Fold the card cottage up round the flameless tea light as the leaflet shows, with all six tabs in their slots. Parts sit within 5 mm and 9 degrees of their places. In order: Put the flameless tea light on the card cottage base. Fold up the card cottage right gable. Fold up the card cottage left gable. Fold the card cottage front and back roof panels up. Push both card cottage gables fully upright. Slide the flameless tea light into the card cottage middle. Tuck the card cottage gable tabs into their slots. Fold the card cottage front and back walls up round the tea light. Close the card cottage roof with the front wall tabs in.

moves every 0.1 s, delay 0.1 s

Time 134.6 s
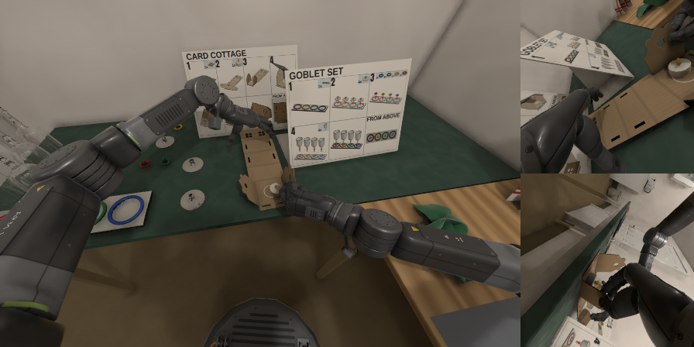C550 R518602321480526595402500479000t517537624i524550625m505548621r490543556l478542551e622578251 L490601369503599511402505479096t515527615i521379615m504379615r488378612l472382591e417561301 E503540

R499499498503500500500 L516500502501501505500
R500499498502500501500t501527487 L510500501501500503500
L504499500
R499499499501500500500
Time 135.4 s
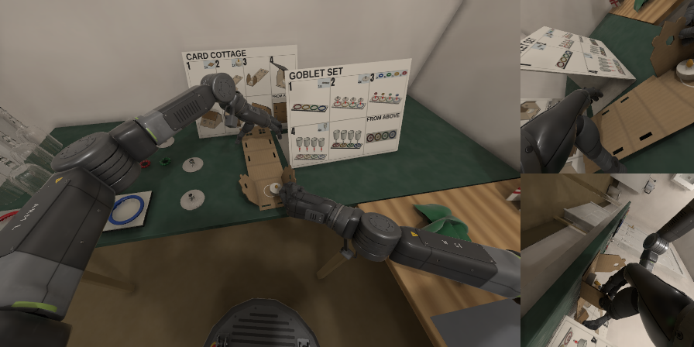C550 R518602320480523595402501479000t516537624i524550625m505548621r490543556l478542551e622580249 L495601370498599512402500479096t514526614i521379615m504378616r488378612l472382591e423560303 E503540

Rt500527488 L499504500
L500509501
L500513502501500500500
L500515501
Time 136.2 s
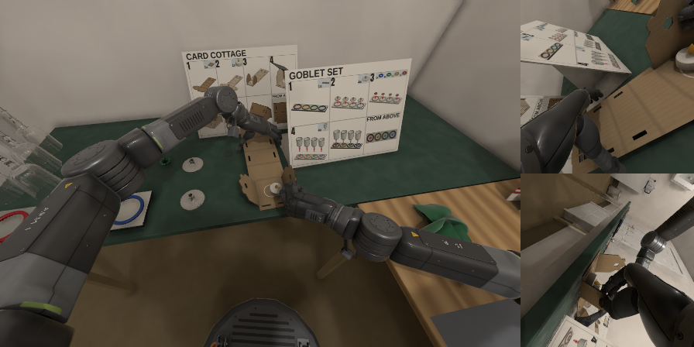C550 R518602320480523595402501479000t516537624i524550625m505548621r490543556l478542551e622580249 L495609370498599513402500479096t514526614i521379615m504378616r488378612l472382591e423564302 E503540

L499502499
hold
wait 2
Lt501496503i500507505m500506504r500505504l500503503
Lt501489507i500512508m500512508r500511507l500508507
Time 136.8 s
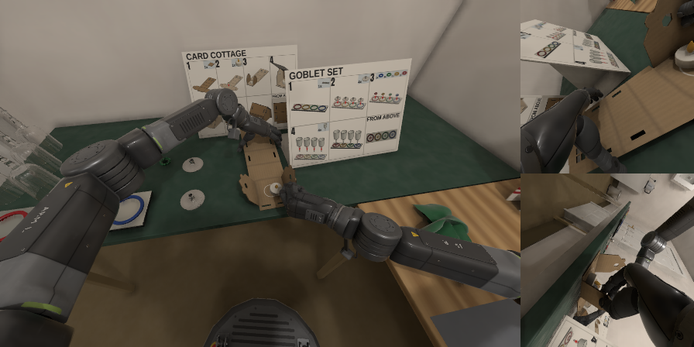C550 R518602320480523595402501479000t516537624i524550625m505548621r490543556l478542551e622580249 L495610370498599513402500479096t514526614i521379615m504378616r488378612l472382591e423564302 E503540

Lt501489507i500512507m500512507r500512508l500509508
Rt499527488i496487494m499489493 Li500508504m500506503r500505503l500504504
Lt500499500i500504501m500500499r500505503l500506504
Lt500502498i500505502m500500499r500505502l501506504
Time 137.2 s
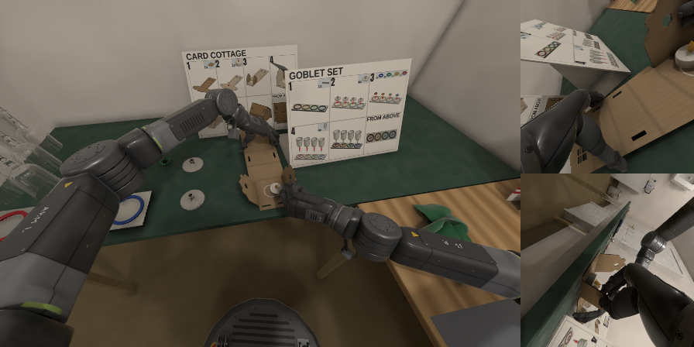C550 R518602320480523595402501479000t515537624i521550625m506548622r490543556l478542551e622580249 L495610370498599513402500479096t515519620i521388621m504390623r488389619l471391599e423564302 E503540

Ri500488495m499489493 Lt500500498i500505502
Lt501497500r499500500
Lt500494502i500506503m500504502r500499500l500501501
Rt499527488i496486493m499488491 Lt500493503l500502501
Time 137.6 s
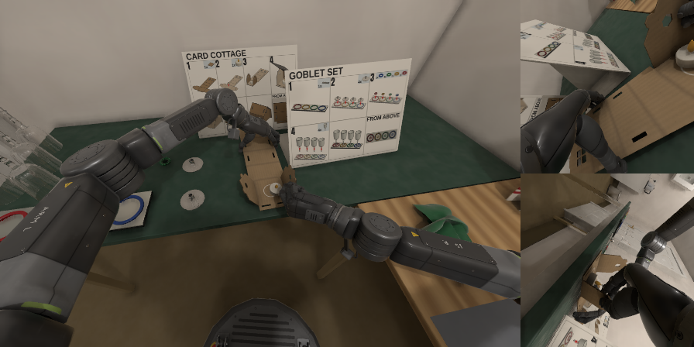C550 R518602320480523595402501479000t516537624i524551625m505548622r490543556l478542551e622580249 L495610370498599513402500479096t515520618i521391622m504390622r488392621l472396603e423564302 E503540

Lt499494502r500501500
L499499499500501501500r500502501
Ri495488494m499490493 Lt498496501
Lt497496501
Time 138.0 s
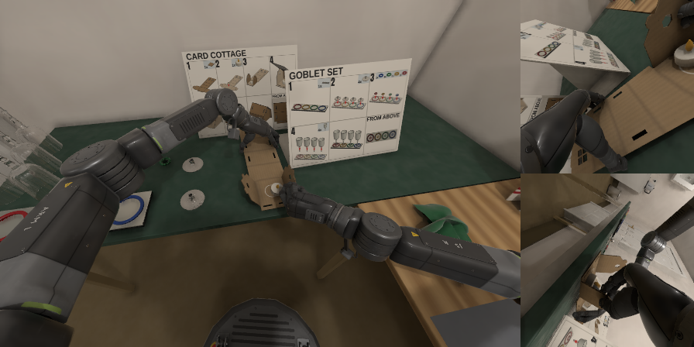C550 R518602320480523595402501479000t516537624i524549625m506548622r490543556l478542551e622580249 L495610370498599513402500480096t516518619i521389622m504391624r487391621l472398604e423564302 E503540

Rt499521492i498491496m499492496 L500499499501500500500r500503501
Rt500507498i503496498m501496498 L500498499
Rt501499500i504499500m502500500
Rt500498500i501500500m501501500
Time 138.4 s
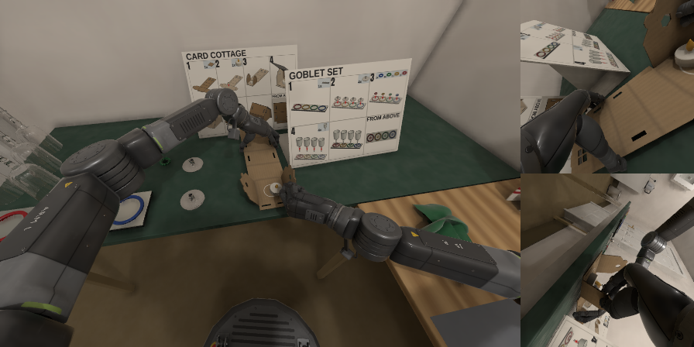C550 R518602320480523595402501479000t516537624i523551625m505549622r490543556l478542551e622580249 L495610370497599513402500480096t515518619i521390622m504391624r487391621l472398604e423564302 E503540

Rt499498500i500501500m500502500
Rt499498500i500502500m500503500
R499499499t499495500i501508500m501507501r500499501l500499501
Rt499489500i500514501m501514502r500497503l500500503 L499499499
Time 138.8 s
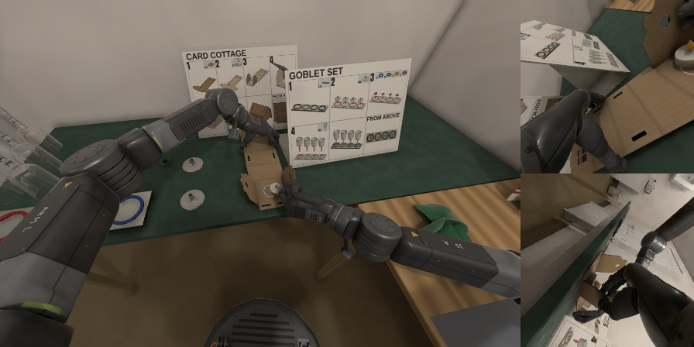C550 R518602320480523595402501479005t516533624i524553625m506551622r490543556l478542551e622580249 L495610370497599513402500480096t515518619i521390622m504391624r487391621l472398604e423564302 E503540

Rt499486500i500517500m500518502r500498506l500499503
Rt500484500i500518500m499519502r500499504l501498506 Li500506502
Rt500485500i499518500m499519501r500500503l501499503
Rt500491500r500500502l500500503
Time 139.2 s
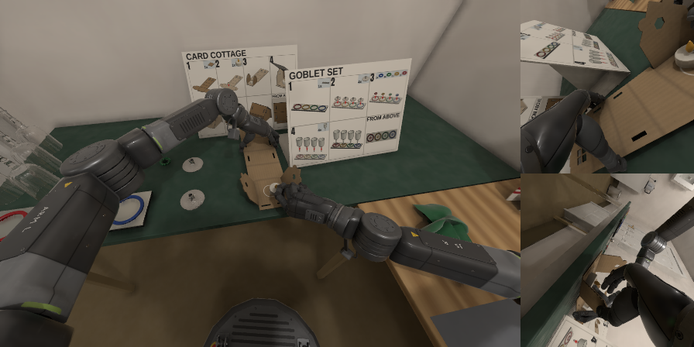C550 R518602320480523595402501479036t515519624i525570626m507570625r490540561l478541555e622580249 L495610370497599514402500480096t515518619i521390622m504391624r487391621l472398604e423564302 E503540

Rt500496500r500500502l500500502
Rr500500502
Rm500501500r500500502
Rr500500502
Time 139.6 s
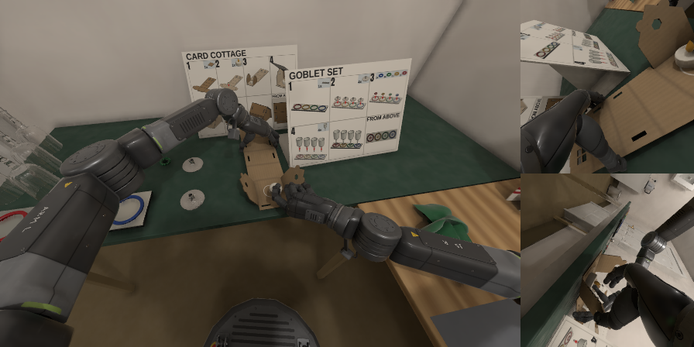C550 R518602320480523595402501479058t515510624i524583626m506583625r490540565l478540559e622580249 L495610370497599514402500480096t515518619i521390622m504391624r487391621l472398604e423564302 E503540

Rr500500502l501499501
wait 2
R498499500499500500500 L497499500
R496499500 L495500501499500499500
R494499501497501499500 L493501502t499495502r501504501
R492499502496501499500 L492502503499501498500
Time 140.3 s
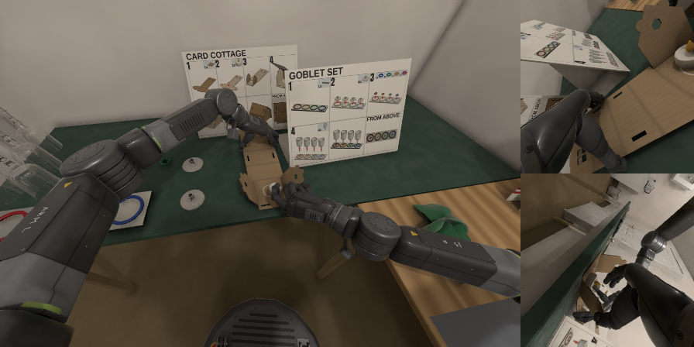C550 R518602320480523595402500479058t515510624i524583626m506583625r490540566l479539559e621580250 L494610370497599513402500480096t515518619i521390622m504391624r487391621l472398604e423564302 E503540

R491498503496501499500 L492502503
R491499503496501500500 L491502503499501498500
R492499503496501500500 L492502503
R492498503496501500500 L492502503499500498500
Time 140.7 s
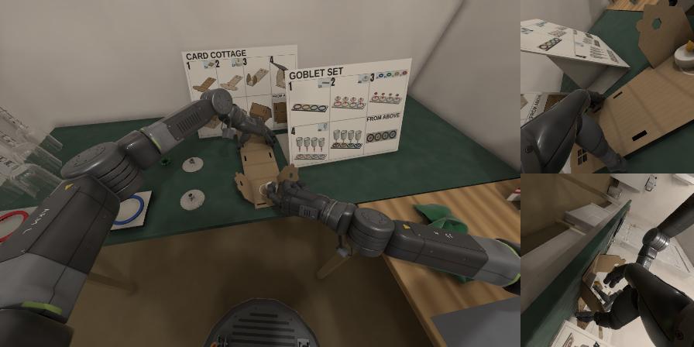C550 R514602322482529594402500481058t515510624i524583626m506583625r490540566l479539559e619579256 L491612372500599512402502481096t515518620i521390622m504391624r488391621l472398604e423565302 E503540

R492498503496501499500 L493502503
R493499503497501499500 L493501503500501499500
R494499502498501500500 L494501502500501499500
R496499501498501500500
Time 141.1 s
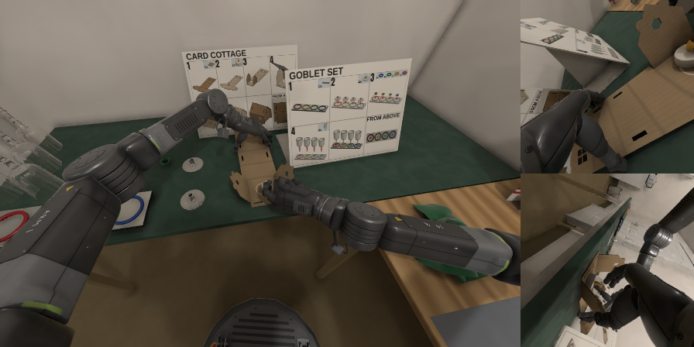C550 R512602323483533593402500482058t515510624i524583626m506583625r490540566l479539559e617578260 L489613373502599511402504481096t515518620i521390622m504391624r488391621l472398604e423566301 E503540

L498500499
hold
hold
hold
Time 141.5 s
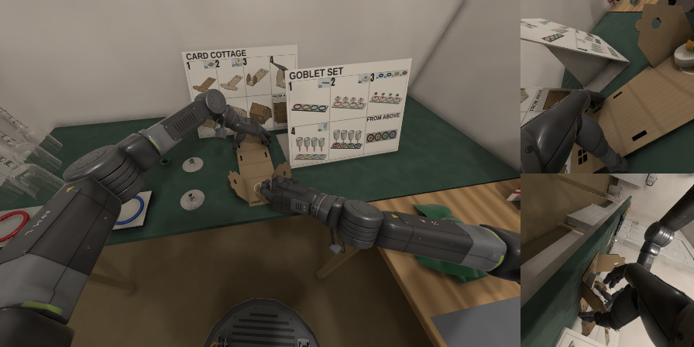C550 R511602324484535592401500483058t515510624i524583626m506583625r490540566l479539559e616578261 L488613374502599511402504482096t515518620i521390622m504391624r488391621l472398604e423567301 E503540

hold
Rt500498500i500504500m500502500r500500501
Rt500491501i499510501m500507501r500498511l500499504 L500498499
Rt500483500i498518500m499515501r498512541l500501526
Rt500481498i498517498m498519500r496539554l497524546
Rt500486498m498516499r497565541l492559539
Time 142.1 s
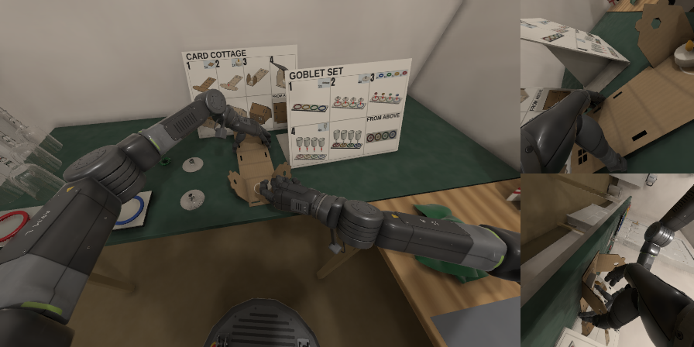C550 R511602324484535592401500483076t515501625i523594627m506590626r490538582l479537567e616578261 L488613374502599511402504482096t515518620i521390622m504391624r488391621l472398604e423566301 E503540

Ri499505498r500549517l491563516
Rr501525500l496541496
Rr501512497l500513495
Rl501504498
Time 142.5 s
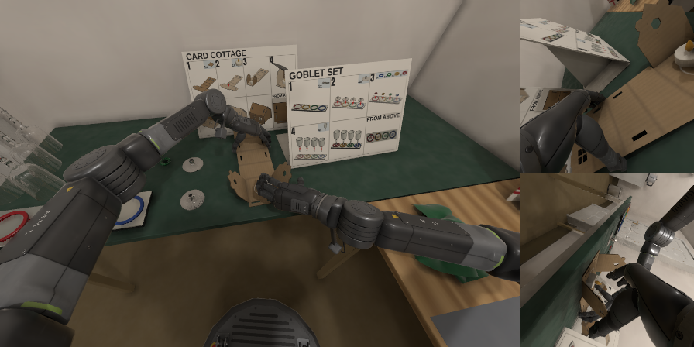C550 R511602324484535592401500483096t515488623i521602625m504606625r488598624l471600605e616578261 L488613374502599511402504482096t515518620i521390622m504391624r488391621l472398604e423566301 E503540

Rr500506499 Lm501503501r499504501
Rl500502499
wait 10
Ri500503499
hold
hold
